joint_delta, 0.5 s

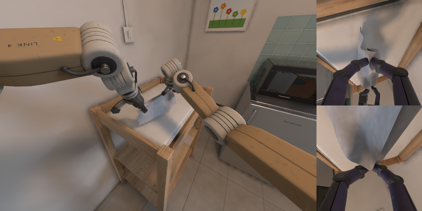R joints 77 -2 -31 54 1 -90 -18, 692 -208 1026, 66 -27 -70, 65 68 34, 0, tips 0 -5 146, 0 8 148. L joints 123 -3 -99 76 -70 2 28, 524 -8 1028, 53 -20 -83, 72 62 31, 0, tips 0 8 145, 0 -7 146. Torso joints 415. Head -10 33. Camera 119 -16 1304, 82 -15 -55, -17 -98 0

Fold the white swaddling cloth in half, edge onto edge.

Rt500515493i500475486 Lt500487493i500519490
